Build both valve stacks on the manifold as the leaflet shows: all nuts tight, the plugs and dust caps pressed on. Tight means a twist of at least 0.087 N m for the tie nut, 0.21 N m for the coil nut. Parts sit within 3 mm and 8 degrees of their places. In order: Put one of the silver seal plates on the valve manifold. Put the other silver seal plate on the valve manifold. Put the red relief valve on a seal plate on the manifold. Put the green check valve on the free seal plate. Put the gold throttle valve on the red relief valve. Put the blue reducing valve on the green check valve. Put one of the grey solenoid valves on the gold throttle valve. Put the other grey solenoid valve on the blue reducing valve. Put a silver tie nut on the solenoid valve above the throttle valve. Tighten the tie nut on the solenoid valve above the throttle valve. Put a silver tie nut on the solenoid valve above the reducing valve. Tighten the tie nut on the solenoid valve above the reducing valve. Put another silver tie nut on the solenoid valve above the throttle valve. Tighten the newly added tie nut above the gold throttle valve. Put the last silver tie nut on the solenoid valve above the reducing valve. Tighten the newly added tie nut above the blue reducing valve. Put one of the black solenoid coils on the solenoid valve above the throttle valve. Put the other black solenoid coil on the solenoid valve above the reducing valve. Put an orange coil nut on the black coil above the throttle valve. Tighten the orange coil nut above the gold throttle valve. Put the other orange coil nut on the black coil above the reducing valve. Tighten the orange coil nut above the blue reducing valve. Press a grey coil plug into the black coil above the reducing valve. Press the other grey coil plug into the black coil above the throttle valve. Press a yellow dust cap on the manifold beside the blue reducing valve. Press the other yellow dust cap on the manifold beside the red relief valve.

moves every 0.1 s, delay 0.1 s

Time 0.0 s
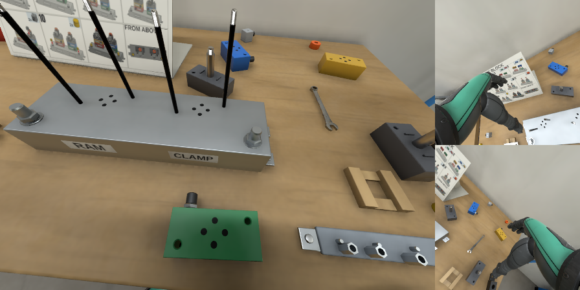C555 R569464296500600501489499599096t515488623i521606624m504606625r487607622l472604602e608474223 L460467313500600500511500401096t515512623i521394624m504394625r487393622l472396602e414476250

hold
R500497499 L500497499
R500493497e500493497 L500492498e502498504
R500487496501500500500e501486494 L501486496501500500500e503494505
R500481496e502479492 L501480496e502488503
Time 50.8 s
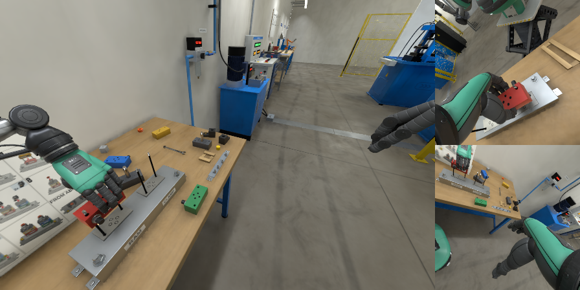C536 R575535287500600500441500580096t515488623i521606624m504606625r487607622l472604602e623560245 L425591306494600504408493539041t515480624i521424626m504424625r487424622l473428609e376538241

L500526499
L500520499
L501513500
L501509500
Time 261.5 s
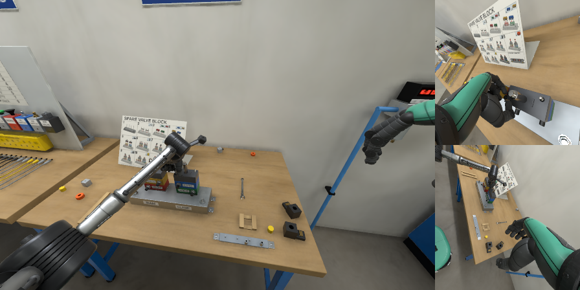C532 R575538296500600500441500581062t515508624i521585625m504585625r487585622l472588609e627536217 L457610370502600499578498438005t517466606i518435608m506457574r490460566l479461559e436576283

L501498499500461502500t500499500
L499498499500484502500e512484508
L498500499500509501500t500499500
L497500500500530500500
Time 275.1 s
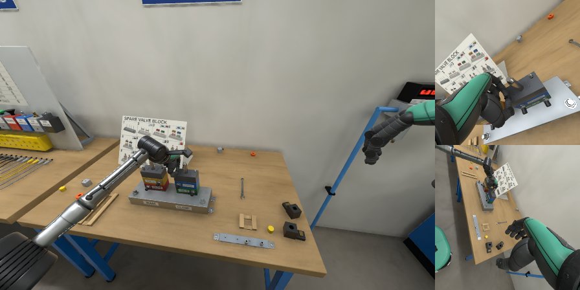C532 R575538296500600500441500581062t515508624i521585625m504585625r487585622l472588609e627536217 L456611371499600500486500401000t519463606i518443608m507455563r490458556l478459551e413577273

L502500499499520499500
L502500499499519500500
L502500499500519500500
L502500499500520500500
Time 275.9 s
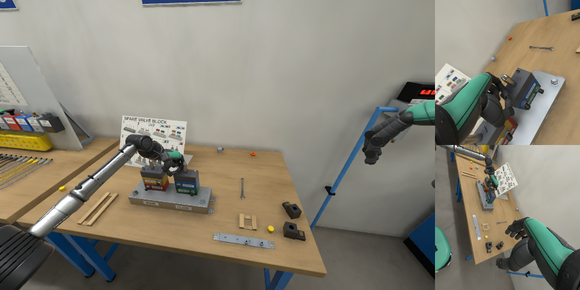C532 R575538296500600500441500581062t515508624i521585625m504585625r487585622l472588609e627536217 L456611371500600500437500422000t519464606i518443609m507455563r490458556l478459551e413573275

hold
hold
L500499499500500500500
hold
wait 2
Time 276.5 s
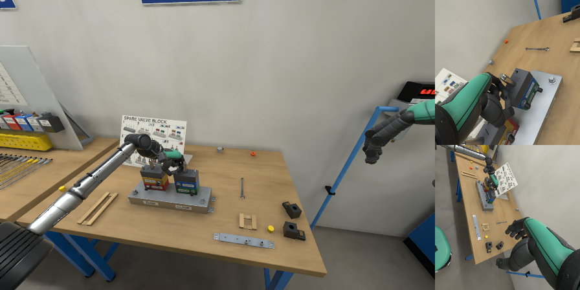C532 R575538296500600500441500580062t515508624i521585625m504585625r487585622l472588609e627536217 L456610371500600501435500424000t519464606i518443609m507455563r490458556l478459551e412573276

L500499499500500500500t500482488r500499500
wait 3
Lt500483489
Lt500491495i502510494
Lt500501500i500501500
Li500499500
Lt500502500i500498500
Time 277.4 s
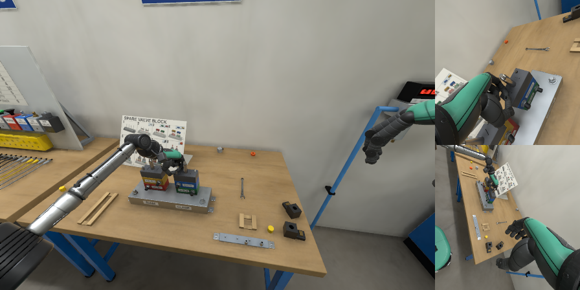C532 R575538296500600500441500581062t515508624i521585625m504585625r487585622l472588609e627536217 L456610371500600501435500424001t519465606i518442609m507455563r490457556l478459551e412573276

Lt500502500i500498499
Lt500504500i500497499
Lt500507501i499491499m500501505r500502503l501502502
Lt499505500i499493499m500502507r500502506l500502505
Lt499503500m500502507r500502506l500501504
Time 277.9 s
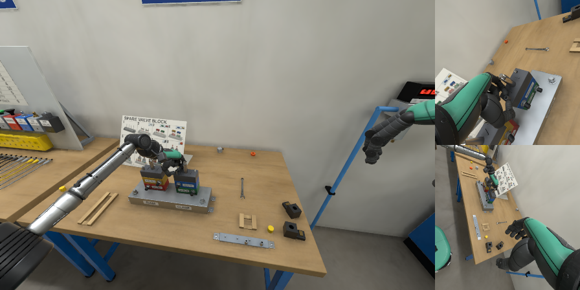C532 R575538296500600500441500581062t515508624i521585625m504585625r487585622l472588609e627536217 L456610371500600501435500424009t518470607i518436608m507456566r490459558l479460552e412573276

Lt499501500m500500506r500500503l500500503
Lm500499504r500500502
L500500500i500501500m500499503r500500502l500500502
hold
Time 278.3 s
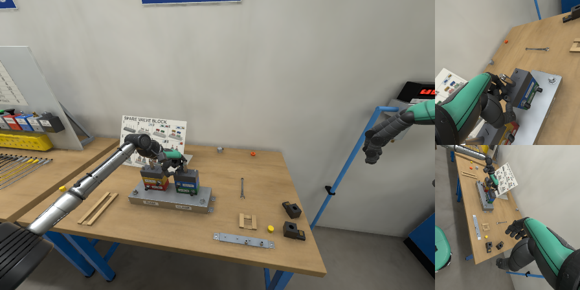C532 R575538296500600500441500581062t515508624i521585625m504585625r487585622l472588609e627536217 L456610371500600501436500424012t517472607i517433607m507457573r490460563l478460556e412573276

Lr500500502l500500502
Lr500500502
Ll501500502
hold
L501500500499499500500
hold
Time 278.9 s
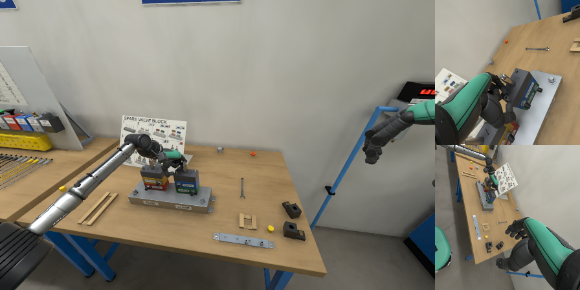C532 R575538296500600500441500581062t515508624i521585625m504585625r487585622l472588609e627536217 L456610371500600500436500423012t517472607i517434607m507457574r490460566l479461559e412573276

hold
hold
L500500499500494500500
L501500498500486500500
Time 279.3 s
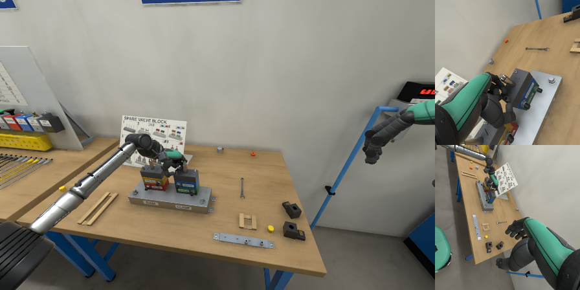C532 R575538296500600500441500581062t515508624i521585625m504585625r487585622l472588609e627536217 L457610371500600500439500421012t517472607i517434607m507457574r490460566l479460559e412573276

L500500498500477500500
L500500498500470500500
L500500498500461501500
L500500499500455501500
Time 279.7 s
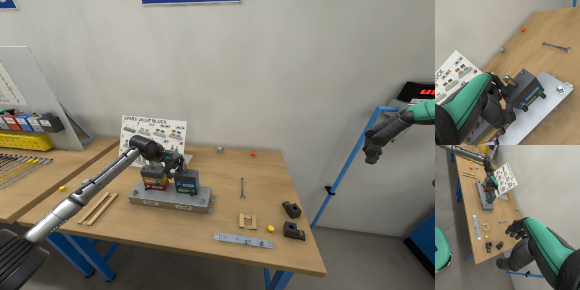C532 R575538296500600500441500581062t515508624i521585625m504585625r487585622l472588609e627536217 L457611370500600500476500403012t517472607i517434607m507457574r490460566l479460559e411576273

L500500499500454500500
L500500499500458500500
L500499499500465501500
L500499500500473501500
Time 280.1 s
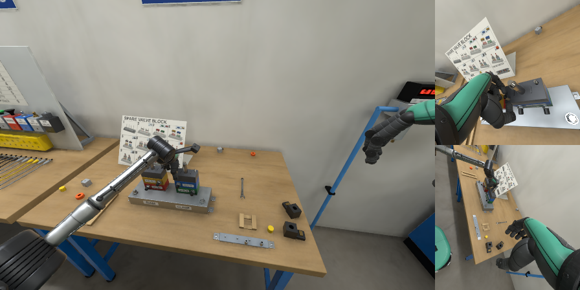C532 R575538296500600500441500581062t515508624i521585625m504585625r487585622l472588609e627536217 L456610370501600500534500406012t517472607i517434607m507457574r490460566l479460559e419578276

L500500500499482501500
L500500499499489501500t500497500i500502500
Lt500495500i500505500
L500500500500498500500
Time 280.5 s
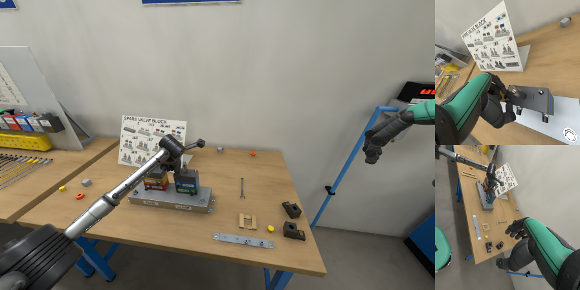C532 R575538296500600500441500580062t515508624i521585625m504585625r487585622l472588609e627536217 L457610370500600500551500414009t517470607i518436608m507457574r490460566l479460559e423578278

L500500500i500505500
Li501505500
Lt500499500i501505500
Lt500498500i500499500
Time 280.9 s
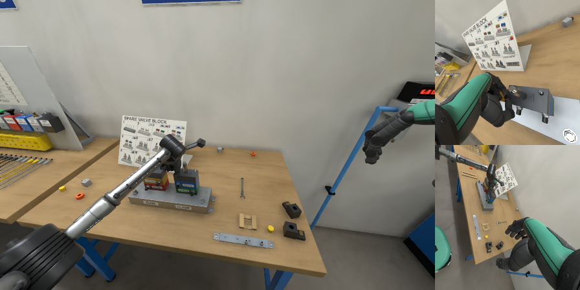C532 R575538296500600500441500581062t515508624i521585625m504585625r487585622l472588609e627536217 L457610370500600500552500414002t517466607i519441608m507457574r490460566l479460559e423578278

Lt500497500i500499500
Lt500497500
Lt500497500
Lt500497500
hold
Lt500502499i500501499
Lt501495496i501508496m500500499r500500499l500500499
Lt502487491i503515491m500500497r500500497l500500497
Lt503482488i504519488
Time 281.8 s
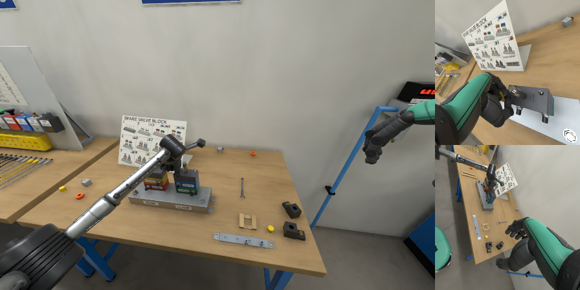C532 R575538296500600500441500581062t515508624i521585625m504585625r487585622l472588609e627536217 L457611370500600500552500414000t518462605i518441607m507457573r490460565l479460558e423578278

Lm500500497r500500497
Lm500500497r500500497l501499498
Lm500500497l501499498
Lm500500497r500500497l501499498
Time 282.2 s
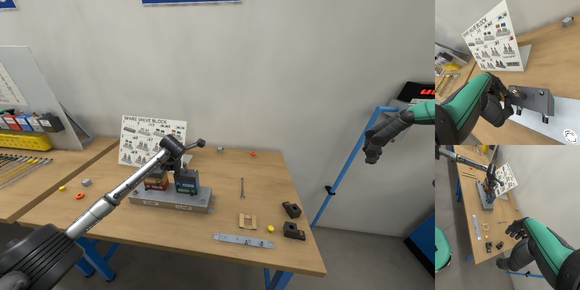C532 R575538296500600500441500581062t515508624i521585625m504585625r487585622l472588609e627536217 L457611370500600500552500414000t518462605i518441608m507456569r490460561l479460555e423578278

Lm500500497r500500497l500500498
hold
Lm500500497r499499498l500500498
L501499499500501500500
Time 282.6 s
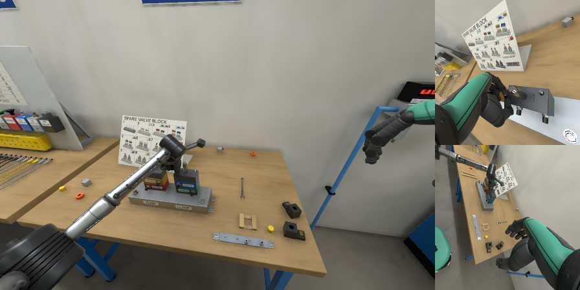C532 R575538296500600500441500581062t515508624i521585625m504585625r487585622l472588609e627536217 L457611370500600500552500414000t518462605i518441608m507456566r490460558l479460553e423578278

L501499500500507500500
L500499500500514500500m500499498r500499499l500499499
L500499501500518500500
L501499501500518500500
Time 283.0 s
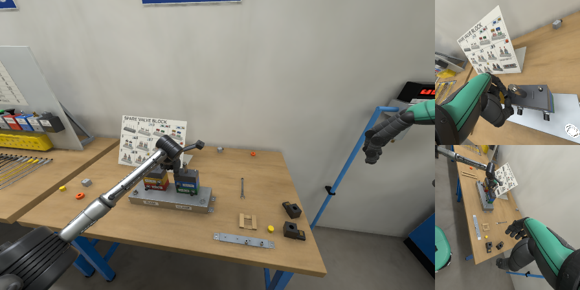C532 R575538296500600500441500580062t515508624i521585625m504585625r487585622l472588609e627536217 L456610370500600500537500407000t519462606i518442608m507456563r490458557l478459552e420578276

L501499501500518500500r500499499e487497496
L501499501500518500500
L501499501500518500500
L502499501500517500500
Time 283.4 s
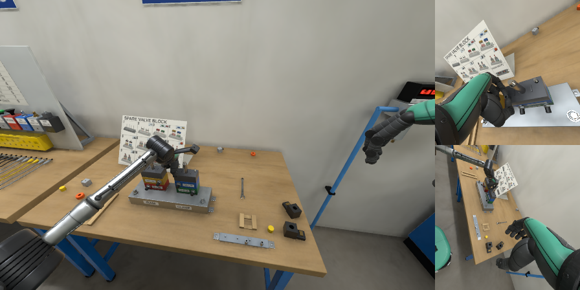C532 R575538296500600500441500581062t515508624i521585625m504585625r487585622l472588609e627536217 L456610370499600500512500401000t519462606i518442608m507455563r490458556l478458551e415577275

L502499501500511499500
hold
L502499500500501500500
hold
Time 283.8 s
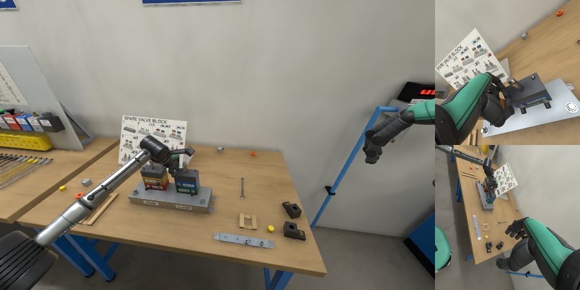C532 R575538296500600500441500581062t515508624i521585625m504585625r487585622l472588609e627536217 L456610370500600500502500400000t519462606i518442608m507455563r490458556l478458551e414577274

L501500500500500500500
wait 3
Lt500485490i504516489
Lt500493496i502507496
Lt500501500i500499500
hold
Lt500502500i499498500
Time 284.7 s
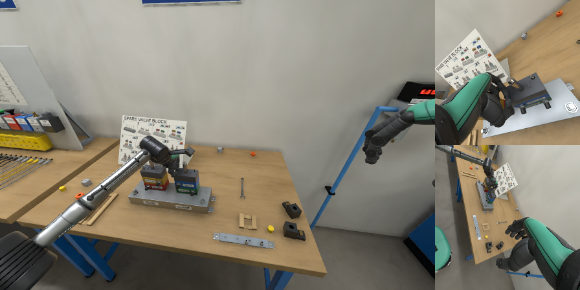C532 R575538296500600500441500580062t515508624i521585625m504585625r487585622l472588609e627536217 L456610370500600500502500400000t519463606i518440608m507455563r490458556l478458551e414577274

Lt500503501i499498500
Lt500505501i499496500m500500501r500500501
Lt499507501i499494499m500501505r500502503l500502504
Lt499506501i500496500m500501506r500502506l500501503
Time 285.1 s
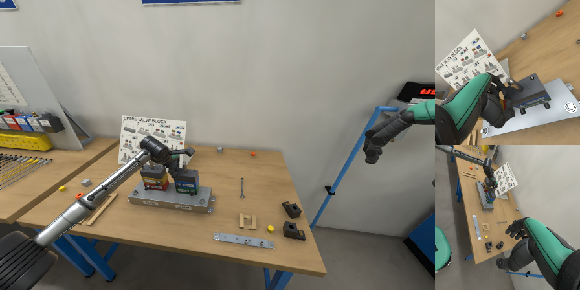C532 R575538296500600500441500581062t515508624i521585625m504585625r487585622l472588609e627536217 L456610370500600500502500400007t519468607i518436608m507456564r490458557l478459552e414577274

Lt499504500m500500506r500501504l501503504
Lm500500506r500500503l501501504
Lm500500505r500500502l501501504
Lr500500502
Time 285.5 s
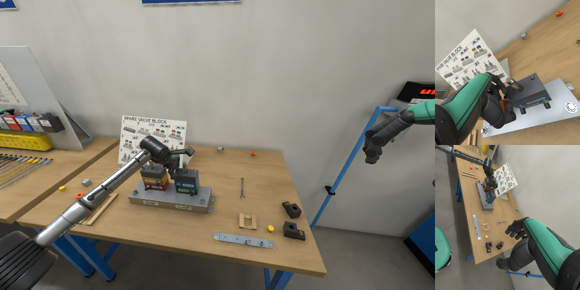C532 R575538296500600500441500581062t515508624i521585625m504585625r487585622l472588609e627536217 L456610370500600500502500400012t518472607i518434608m507456572r490460562l479461557e414577274

Lm499500502r500500502
Lr500500502l500500501
Lm500500501r500500502
L500499500500496500500
L501499500500491500500
L502499500500486500500
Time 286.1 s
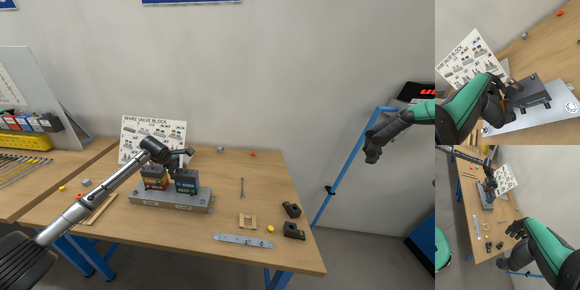C532 R575538296500600500441500581062t515508624i521585625m504585625r487585622l472588609e627536217 L456610370500600500506500400012t518472607i518434608m506456574r490460565l479461559e415577274

L502499500500484500500
L501499500499487500500
L500499500499491500500
hold
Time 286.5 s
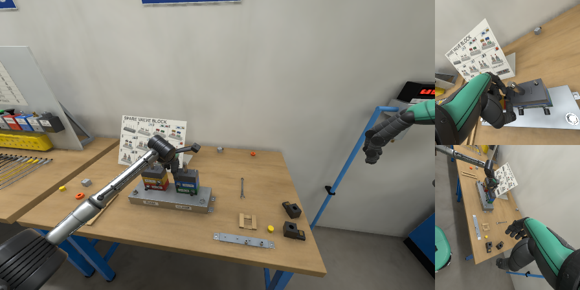C532 R575538296500600500441500581062t515508624i521585625m504585625r487585622l472588609e627536217 L457610370500600500525500403012t518472607i518434608m506456574r490460565l479461559e418578276

hold
hold
Lt499495500i500505500
hold
Li501505500
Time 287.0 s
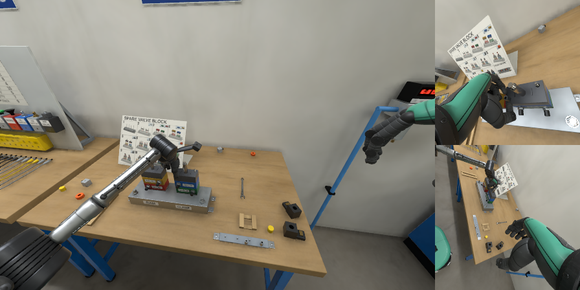C532 R575538296500600500441500580062t515508624i521585625m504585625r487585622l472588609e627536217 L457610370500600500527499404008t517470607i518437608m506456574r490460565l479461559e418578276

Lt500498500i500505500
Li501505500
Lt500498500i500505500
Lt500497499i500501499
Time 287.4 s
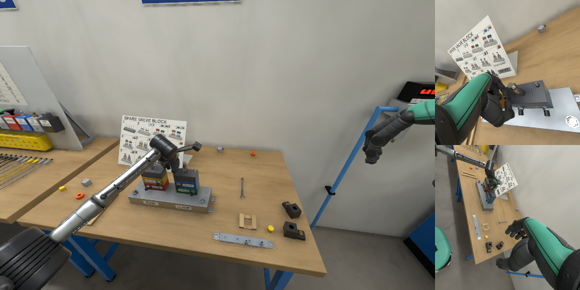C532 R575538296500600500441500581062t515508624i521585625m504585625r487585622l472588609e627536217 L457610370500600500527500404002t517466607i518442609m507456574r490460565l479461559e418578276

Lt500497500i500500499
Lt501500499i501503498
Lt501493496i502511495m500500498r500500499l500499499
Lt502485491i503517490m500500497r500500497l501500497
Lt502482488i504520486m500500497
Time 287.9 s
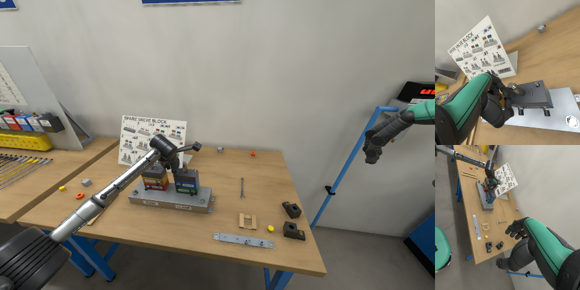C532 R575538296500600500441500581062t515508624i521585625m504585625r487585622l472588609e627536217 L457610371500600500527500404000t517464606i519443608m507456573r490460565l479461559e418578276

Lm500500497r500500497l501500497
Lt503481488i504520486m500500497r500500497l500500497
Lm500500497
Lm500500497r500500497l500500498
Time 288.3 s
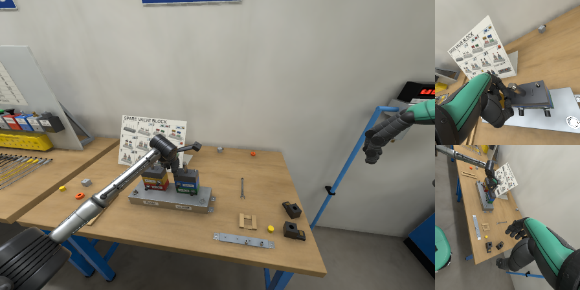C532 R575538296500600500441500581062t515508624i521585625m504585625r487585622l472588609e627536217 L457610371500600500527500404000t518464606i519443608m507456570r490460561l479461555e418578276

Lm500500497l500499498
Lm500500497r500499497
hold
L501500498500502500500m500500497l500499499
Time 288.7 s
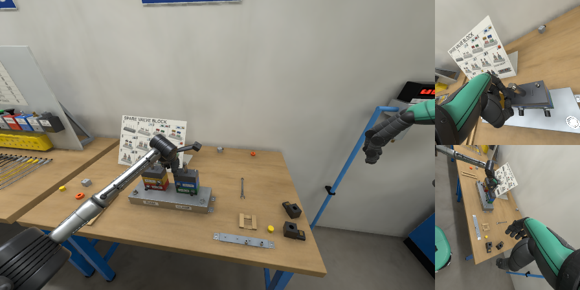C532 R575538296500600500441500581062t515508624i521585625m504585625r487585622l472588609e627536217 L457610371500600500527500404000t517464606i518443608m507456566r491459558l479460553e418578276

L501501498500508500500m500499498r499499499l500499499
L501501497500515500500
L501501497500518500500
L501501498500518500500t502482488m500499499r500499499l500499499
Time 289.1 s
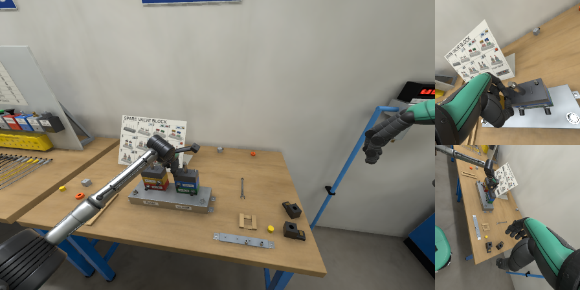C532 R575538296500600500441500580062t515508624i521585625m504585625r487585622l472588609e627536217 L457610370500600500513500401000t518463606i518443609m507455563r490458557l478459552e415578274

L501501498500518500500
L501501498500519500500
L501501498499519500500
L501501498499516500500
